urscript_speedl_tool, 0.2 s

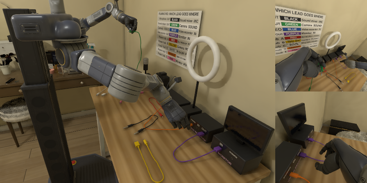R 219 462 629, 48 87 15, 29 0 -96, 17, tips 15 24 124, 15 69 125, 6 43 74, -10 40 66, -21 39 59. L -33 98 1063, 10 64 -76, -99 0 -12, 0, tips 4 -51 118, 22 -47 123, 6 -45 62, -10 -42 56, -22 -42 51. Base. Camera 567, 0 43 91, 100 0 0

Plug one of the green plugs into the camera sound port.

speedl(in_tool([0.000, 0.000, 0.000, 0.00, 0.00, 0.00]), a=5) # right
rq_move(209) # right
set_thumb([0.000, 0.000, 0.000]) # right
set_index([0.000, 0.000, 0.000]) # right
set_middle([0.000, 0.000, 0.000]) # right
set_ring([0.000, 0.000, 0.000]) # right
set_little([0.000, 0.000, 0.000]) # right
speedl(in_tool([0.030, 0.003, 0.027, 0.00, 0.00, 0.00]), a=5) # left
rq_move(255) # left
set_thumb([0.000, 0.000, 0.000]) # left
set_index([0.000, 0.000, 0.000]) # left
set_middle([0.000, 0.000, 0.000]) # left
set_ring([0.000, 0.000, 0.000]) # left
set_little([0.000, 0.000, 0.000]) # left
set_base([0.000, 0.000, 0.00])
